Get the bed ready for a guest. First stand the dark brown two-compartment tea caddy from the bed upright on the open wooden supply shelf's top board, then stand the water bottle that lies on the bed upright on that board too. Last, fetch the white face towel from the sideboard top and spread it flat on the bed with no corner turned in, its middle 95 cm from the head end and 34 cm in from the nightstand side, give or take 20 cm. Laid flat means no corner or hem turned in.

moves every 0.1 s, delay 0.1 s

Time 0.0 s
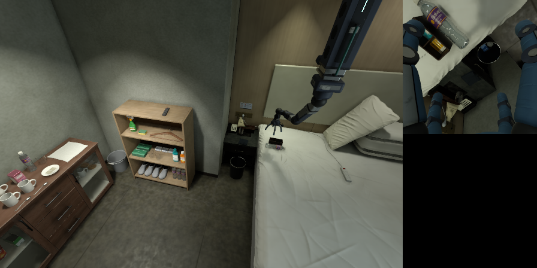C537 R710805683500600500403500526150t500414647i586500647m500586647r414500647e728734622

hold
B500505500
B500518500
B500534500
B500545500
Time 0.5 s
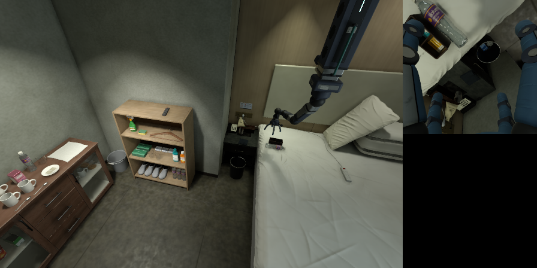C537 R703805684500600500403500526150t500414647i586500647m500586647r414500647e721734624

B500547500
B499540500
B499526500
hold
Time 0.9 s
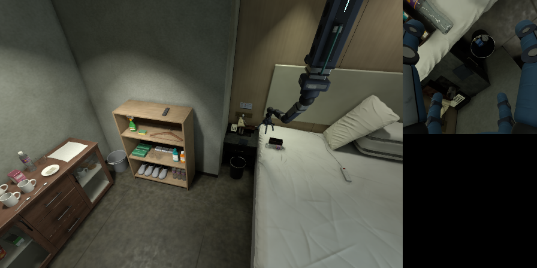C537 R685805689500600500403500526150t500414647i586500647m500586647r414500647e704734628

hold
hold
hold
hold
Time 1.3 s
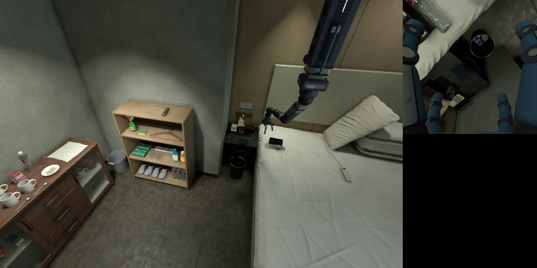C537 R686805689500600500403500526150t500414647i586500647m500586647r414500647e705734628

hold
R507496505500503499500t500501500
R515491511501506498500t500504500i496500500m500496500r504500500
R523486518501510498500t500507500i493500500m500493500r507500500
R530483520501512498500t500510500i490500500m500490500r510500500
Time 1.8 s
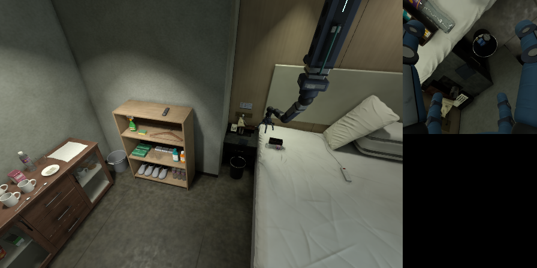C537 R691803692502600501405501532150t500417647i583500647m500583647r417500647e706732631

R535478522501514497500t500503501i495500502m500495502r505500502
R538476519501516497500t500512503i481500504m500481504r519500504
R538474518501517498500t500498499i499500499m500499499r501500499
R539474514500516499500t500500499
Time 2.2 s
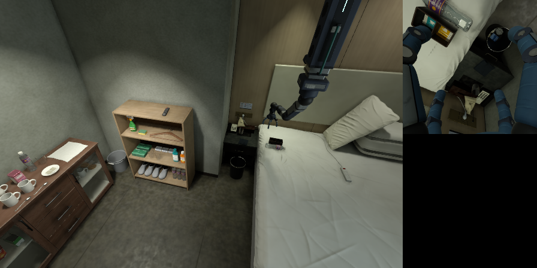C537 R706793701505600501415504553126t500427649i570500650m500570650r430500650e711729636

R539473513500516500500t500497499i505500498m500505498r495500498
R539473510500517500500t500514501i482500501m500482501r518500501
R538472508500517500500t500501499i501500499m500501499r499500499
R537472506500517501500
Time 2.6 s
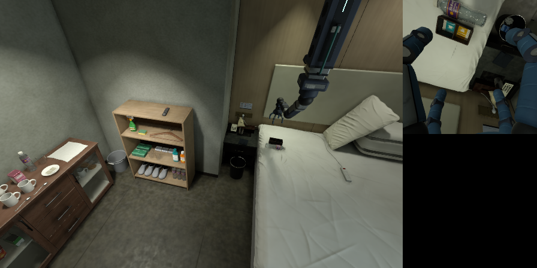C537 R723782706505600500431503572118t500432648i565500648m500565648r435500648e717725641

R535474504500516502500
R532476502500515502500i505500499m500505499r495500499
R524481501500511502500
R516487500501508502500
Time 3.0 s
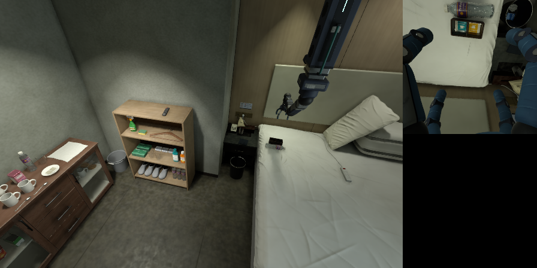C537 R738770708501600500450501587132t500426646i574500646m500574646r426500646e723720644

R508493500
hold
hold
hold
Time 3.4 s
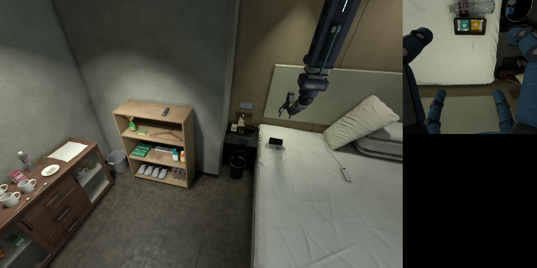C537 R741768708500600500454500589133t500426646i574500647m500574646r426500647e725720644

R500501500
R500504500e500503501
R500508500e500508501
R500512500e500512501
R500515500e500516501
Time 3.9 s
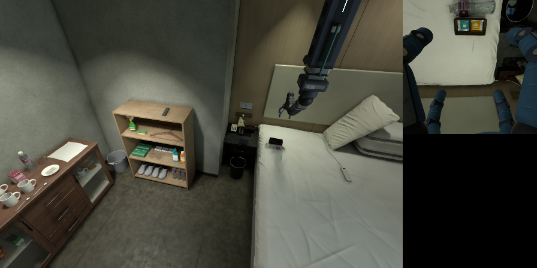C537 R741771708500600500454500589133t500426646i574500647m500574646r426500647e725723644

R500519500e500519500
R500523500e500520500
R500525500e500520500
R500522499e500520500
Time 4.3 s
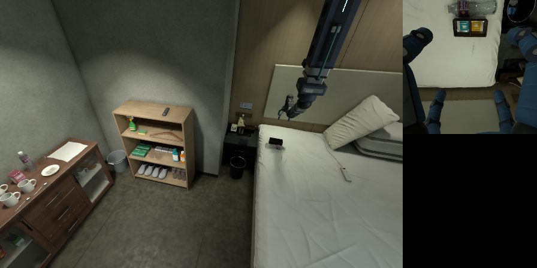C537 R741780708500600500454500589133t500426646i574500647m500574646r426500647e724732644

R500519499e500519500
R500519500e500518500
R500518500e500518501
R500517500e500519501
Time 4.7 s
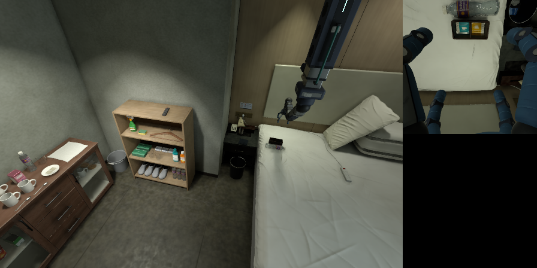C537 R741789708500600500454500589133t500426646i574500647m500574646r426500647e724740644

R500519500e500519501
R500519500e500519501
R500519500e500519501
R500518500e500519501
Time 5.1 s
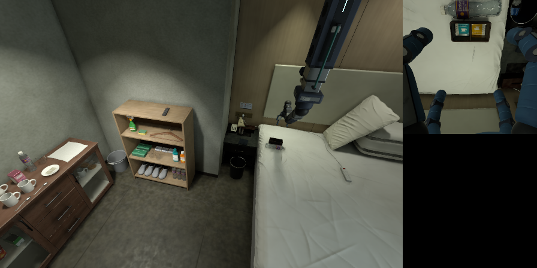C537 R741797708500600500454500589133t500426646i574500647m500574646r426500647e724749644

R500518500e500519501
R500521500e500519501
R500519500e500519501
R500519500e500519501
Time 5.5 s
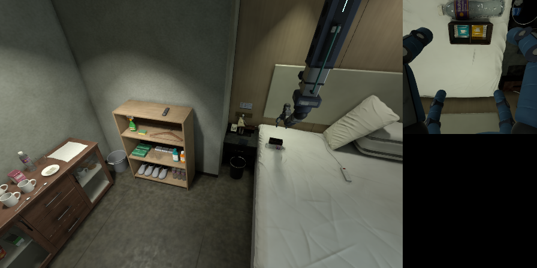C537 R741806708500600500454500589133t500426646i574500647m500574646r426500647e724757644

R500519500e500519501
R500519500e500519500
R500519500e500519501
R500520500e500519500
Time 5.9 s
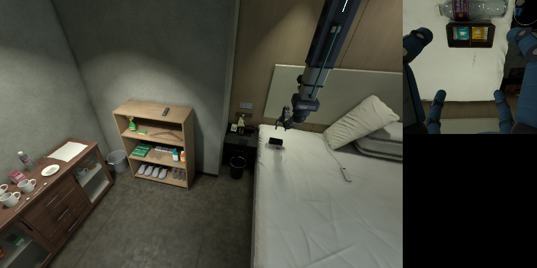C537 R741814708500600500454500589133t500426646i574500647m500574646r426500647e724765644

R500519500e500519500
R500518500e500519501
R500518500e500519501
R500519500e500519501
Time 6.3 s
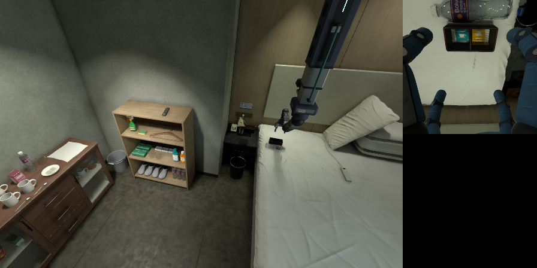C537 R741822708500600500454500589133t500426646i574500647m500574646r426500647e724774644

R500520500e500519500
R500519500e500519500
R500518500e500519500
R500519500e500519501
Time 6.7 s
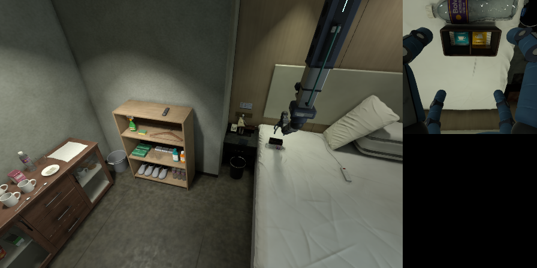C537 R741831708500600500454500589133t500426646i574500647m500574646r426500647e724782644

R500519500e500519501
R500518500e500519501
R500516500e500519501
R500513500e500517501
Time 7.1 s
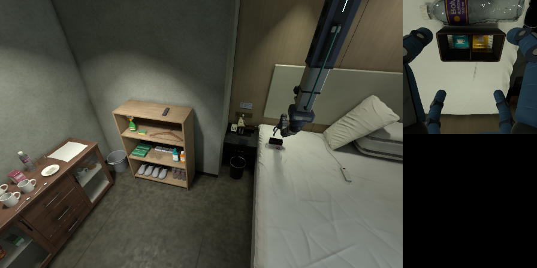C537 R741839708500600500454500589133t500426646i574500647m500574646r426500647e725791644

R500508500e500511501
R500504500e500505501
hold
hold
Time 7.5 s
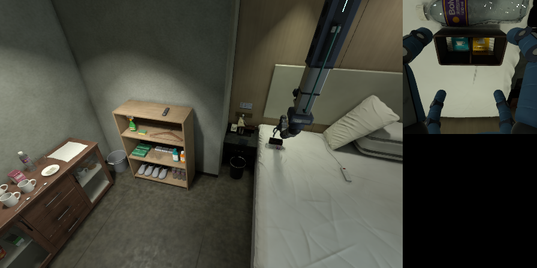C537 R741842708500600500454500589133t500426646i574500647m500574646r426500647e725794644

R500508501
R500516503500501500500
R499525505
R499531506500501500500
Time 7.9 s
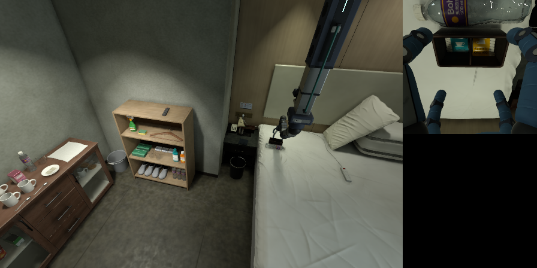C537 R741847709500600500455500589133t500426646i574500647m500574646r426500647e724794645

R500533504
R500531502
R500526501
R500520500
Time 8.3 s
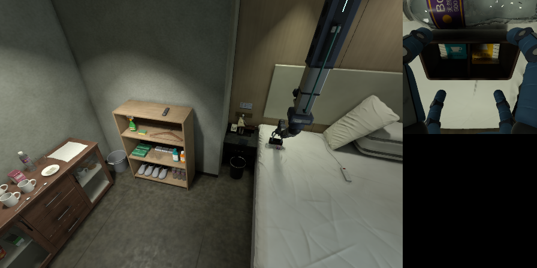C537 R741861710500600500456500590133t500426646i574500647m500574646r426500647e725792646

R500516499
R500514499
R500508499
hold
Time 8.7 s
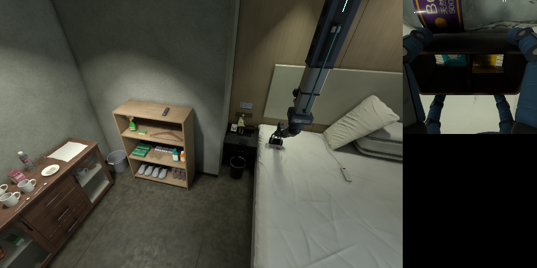C537 R741867710500600500456500590133t500426646i574500647m500574646r426500647e725792646

hold
Rt500505500i498500500m500498500r502500500
Rt500508500i495500500m500495500r505500500
Ri495500500m500495500r505500500
